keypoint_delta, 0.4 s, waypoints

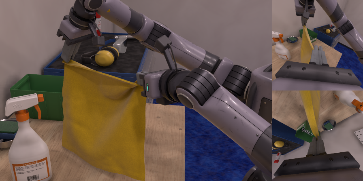R -196 306 855, -40 87 28, -58 -1 -81, 4. L 20 302 688, -45 27 85, 88 1 47, 3. Camera 629, 0 44 90, 100 -1 0

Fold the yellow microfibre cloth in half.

R532553547503500503497500496 L531555545495499497503499501
